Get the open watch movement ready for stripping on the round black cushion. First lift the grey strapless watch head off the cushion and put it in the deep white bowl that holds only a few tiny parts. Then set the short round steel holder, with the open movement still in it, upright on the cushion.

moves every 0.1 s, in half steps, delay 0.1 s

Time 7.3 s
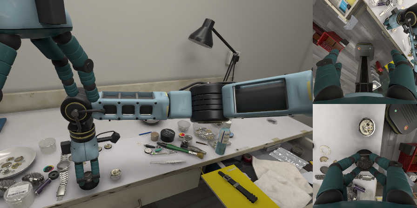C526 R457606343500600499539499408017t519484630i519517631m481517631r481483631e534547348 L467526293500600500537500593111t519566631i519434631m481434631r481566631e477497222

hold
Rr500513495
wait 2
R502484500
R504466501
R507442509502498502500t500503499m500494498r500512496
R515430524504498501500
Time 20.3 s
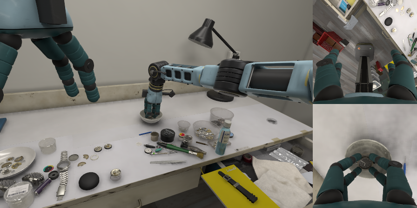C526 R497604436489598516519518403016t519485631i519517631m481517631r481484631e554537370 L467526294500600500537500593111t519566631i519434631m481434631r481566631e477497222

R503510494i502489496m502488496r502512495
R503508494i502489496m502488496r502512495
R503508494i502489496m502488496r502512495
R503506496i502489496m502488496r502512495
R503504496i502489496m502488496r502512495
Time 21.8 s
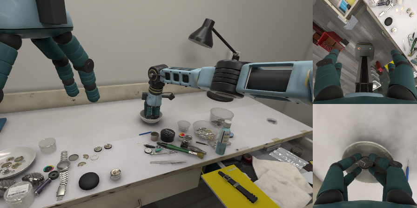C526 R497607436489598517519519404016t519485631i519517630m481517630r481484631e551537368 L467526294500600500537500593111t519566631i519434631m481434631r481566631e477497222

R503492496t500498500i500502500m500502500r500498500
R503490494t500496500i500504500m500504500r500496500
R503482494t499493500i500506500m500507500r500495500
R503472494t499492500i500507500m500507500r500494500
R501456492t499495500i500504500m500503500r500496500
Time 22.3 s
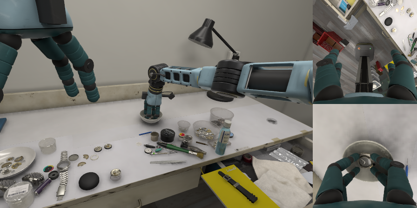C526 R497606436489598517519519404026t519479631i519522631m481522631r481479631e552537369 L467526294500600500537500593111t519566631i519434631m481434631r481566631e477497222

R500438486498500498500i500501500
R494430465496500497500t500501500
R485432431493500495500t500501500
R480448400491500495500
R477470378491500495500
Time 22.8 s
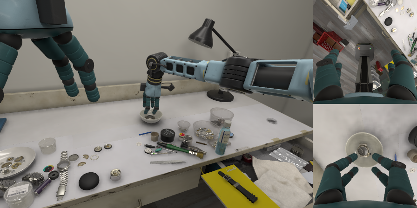C526 R495594430490598515519517403031t519477631i519524631m481524631r481476631e559535372 L467526294500600500537500593111t519566631i519434631m481434631r481566631e477497222

R474486368491500495500
R471496365491500495500
R469498363491500495500
R467498361491500495500
R466498359489500495500
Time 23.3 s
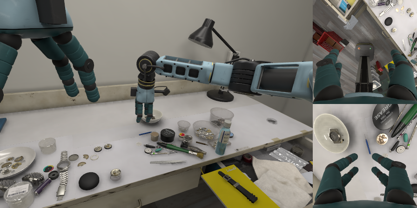C526 R489591405493599511519512403031t519477631i519524631m481524631r481476631e566537374 L467526294500600500537500593111t519566631i519434631m481434631r481566631e477497222

R466496357489500495500
R464496357491500495500
R464498357491498495500
R464498359491500495500
R467498361491500495500
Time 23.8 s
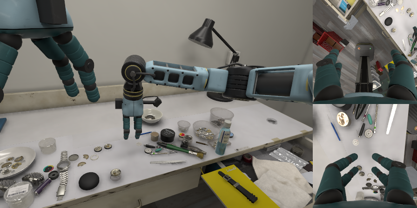C526 R482591377497600506519506402031t519477631i519524631m481524631r481476631e561541371 L467526294500600500537500593111t519566631i519434631m481434631r481566631e477497222

R471500366491500495500
R475506378491500495500
R482514400
R487524429
R493526457
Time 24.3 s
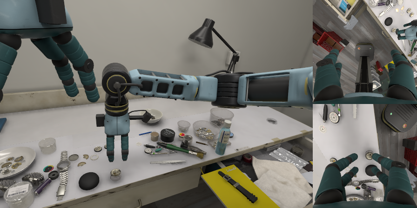C526 R475593353500600500519501402031t519477631i519524631m481524631r481476631e552544365 L467526293500600500537500593111t519566631i519434631m481434631r481566631e477497222

R497518478
hold
hold
hold
hold
R502514500t500497500i500502500m500502500r500498500
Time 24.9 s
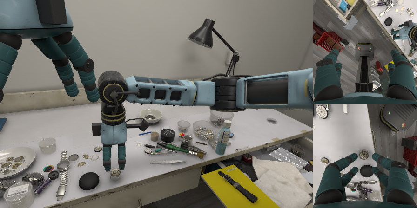C526 R475596349500600500519500402031t519477631i519524631m481524631r481476631e550546363 L467526294500600500537500593111t519566631i519434631m481434631r481566631e477497222

R502530502
R502546502
R502550502500500500500
R502550502
R502544500
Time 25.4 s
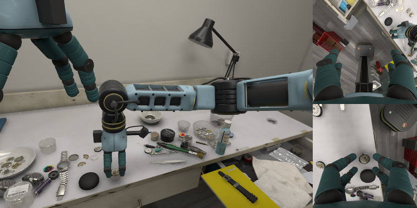C526 R475603350500600500519500402036t519474631i519526631m481526631r481474631e550548363 L467526294500600500537500593111t519566631i519434631m481434631r481566631e477497222

R502534498500498500500
R502522498
R502512498500500500500
hold
hold
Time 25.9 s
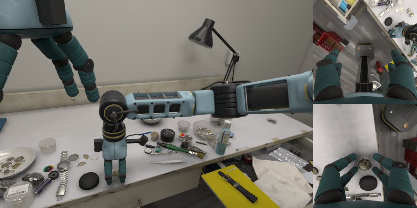C526 R475609350500600499520499402036t519474631i519526631m481526631r481474631e551550361 L467526294500600500537500593111t519566631i519434631m481434631r481566631e477497222

hold
Rt500505500i500495500m500496500r500505500
hold
Rt500505500m500496500r500505500
Rt500505500i500495500m500496500r500505500
Rt500505500i500496500m500496500r500505500
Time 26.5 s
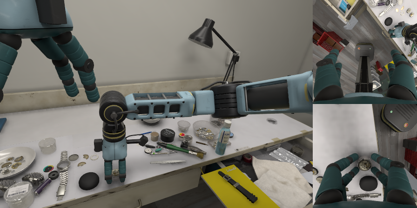C526 R475609350500600499519499402026t519479631i519521631m481522631r481479631e551550361 L467526294500600500537500593111t519566631i519434631m481434631r481566631e477497222

Rt500505500i500496500m500496500r500505500
Rt500505500i500496500m500496500r500505500
Rt500505500i500496500m500496500r500505500
Rt500505500i500496500m500496500r500505500
Rt500505500i500496500m500496500r500505500
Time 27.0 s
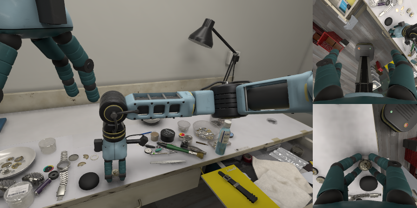C526 R475609350500600499519499402013t519486631i519515631m481517631r481486631e551550361 L467526294500600500537500593111t519566631i519434631m481434631r481566631e477497222

Rt500505500i500495500m500496500r500501500
Rt500505500i500501500m500501500
Rt500506500i500501500
Rt500502499i500497499m500497499r500504499
Rt500504497i500491497m500491497r500509497
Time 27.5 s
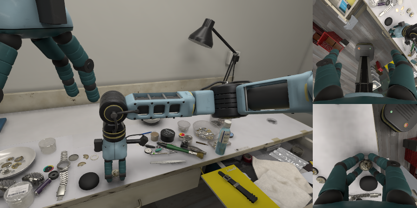C526 R475609350500600499519499402008t519492632i519515632m481517631r481487631e551550361 L467526294500600500537500593111t519566631i519434631m481434631r481566631e477497222

Rt500507496i500486495m500486496r500513495
Rt499508496i500485494m500485495r500514494
R502492498t499505498i500491496m500491497r500509496
R502482498i500492497
R502468498m500493497
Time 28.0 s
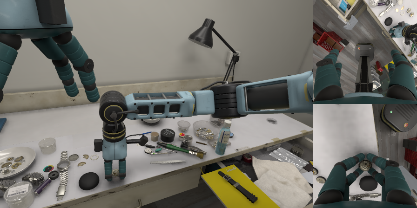C526 R475609350500600499519499402003t519492630i519512631m481513631r481490631e551550361 L467526294500600500537500593111t519566631i519434631m481434631r481566631e477497222

R500454496
R487446492
R468446486
R447458478t499506497i500490496m500491496r500509496
R430474474i500489495m500489496r500511495
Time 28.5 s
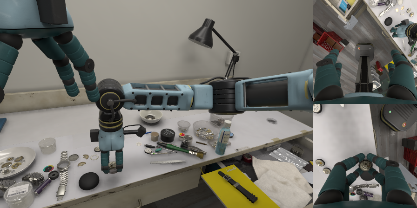C526 R472600349500600499519499402003t519492630i519512631m481514631r481490631e549548362 L467526294500600500537500593111t519566631i519434631m481434631r481566631e477497222

R428490471t499507497i500487495m500488496r500512495
R434500472m500488495
R449508476i500488495
R466512482
R480512488
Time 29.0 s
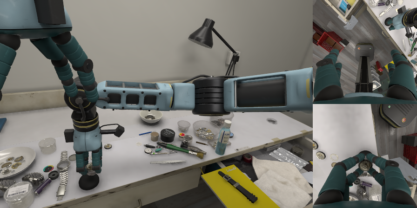C526 R458599344501600499519499402003t519493630i519511631m481513630r481490631e536544353 L467526293500600500537500593111t519566631i519434631m481434631r481566631e477497222

hold
R498504496t499506498i500490496m500491497r500510496
Rt499504498i500492497m500493497r500508497
hold
hold
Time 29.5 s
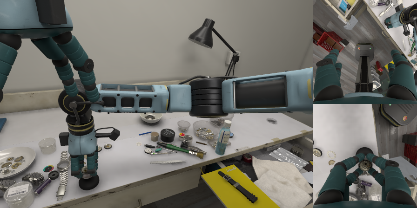C526 R456601343501600499519499402003t519492631i519511631m481513631r481490631e533544350 L467526293500600500537500593111t519566631i519434631m481434631r481566631e477497222

hold
R504504498
R504508500
R504512500
R504512500
R504512498
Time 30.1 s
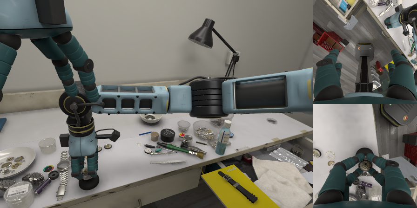C526 R456602344500600499519499402003t519492630i519511631m481513630r481490631e533545350 L467526293500600500537500593111t519566631i519434631m481434631r481566631e477497222

R504510498
R502508498
R502506498
R502504498
R502504498
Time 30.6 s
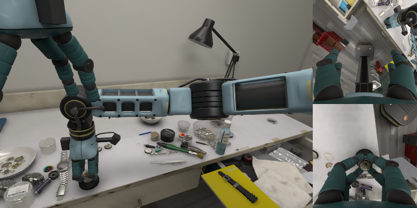C526 R457604343501600499519499402003t519492630i519511631m481513630r481490631e533545349 L467526293500600500537500593111t519566631i519434631m481434631r481566631e477497222

R502498498
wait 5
Ri500493497m500493498r500508497
Rt500502499i500497499m500497499r500503499
Rt500499500i500501500m500501500r500499500
Rt500497500i500502500m500502500r500497500
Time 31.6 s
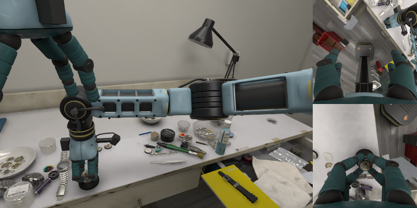C526 R456604343500600499519499402004t519492630i519512631m481514631r481490631e533545349 L467526293500600500537500593111t519566631i519434631m481434631r481566631e477497222

Rt500495500i500504500m500504500r500496500
Rt499485500i500513500m500514500r500486500
Rt499475499i500522499m500523499r500478499
Rt499481500m500520499r500481499
Rt500491500i500509500m500507500r500490500
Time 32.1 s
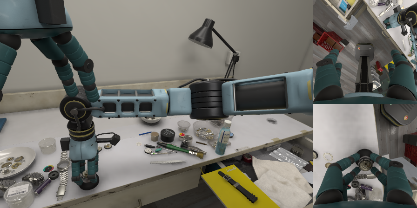C526 R456605343500600499519499402030t519477631i519523631m481526631r481478631e533545349 L467526293500600500537500593111t519566631i519434631m481434631r481566631e477497222

Rm500498500r500498500
Rt500501501i500498501m500496501
hold
Ri500499500
R502490500m500499500
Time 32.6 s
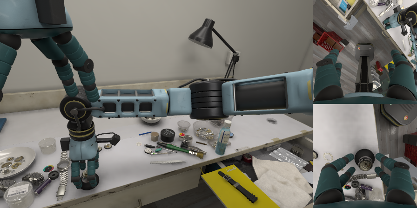C526 R456604343500600499519499402047t518468631i519531631m481532631r481468631e533545349 L467526293500600500537500593111t519566631i519434631m481434631r481566631e477497222

R504478500
R504460501
R504442501
R502420500
R502402500
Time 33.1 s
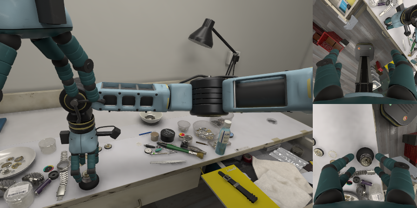C526 R457598344500600499519499402047t518469631i519531631m481531631r481468631e534544350 L467526293500600500537500593111t519566631i519434631m481434631r481566631e477497222

R502396498
R503400496
R501416496
R501430496
R501454496
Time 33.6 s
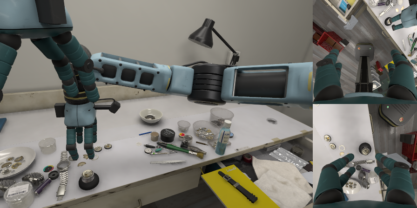C526 R457579344500600500519500402047t518469631i519531631m481531631r481468631e532537353 L467526293500600500537500593111t519566631i519434631m481434631r481566631e477497222

R501474496
hold
hold
hold
hold
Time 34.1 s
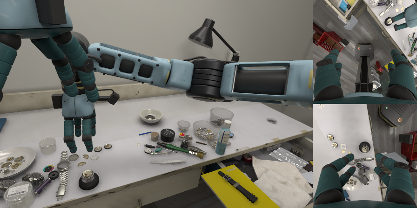C526 R456575344500600499519499402047t518469631i519531631m481531631r481468631e531534353 L467526293500600500537500593111t519566631i519434631m481434631r481566631e477497222

hold
hold
hold
hold
hold
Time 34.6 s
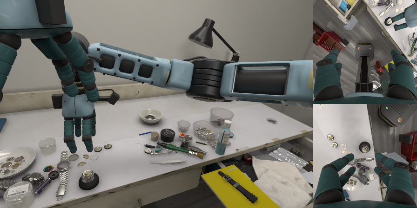C526 R456575344500600499519499402047t518469631i519531631m481531631r481468631e531534353 L467526293500600500537500593111t519566631i519434631m481434631r481566631e477497222

done
